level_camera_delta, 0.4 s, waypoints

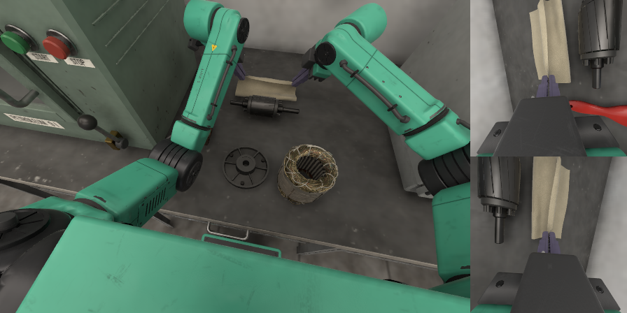R 187 388 485, -20 87 46, 13 -44 89, 2. L 20 385 513, 35 84 42, -17 49 -85, 2. Camera 455, 0 87 49, 100 0 0

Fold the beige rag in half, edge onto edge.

R504523524508499499502 L504525527501501502503
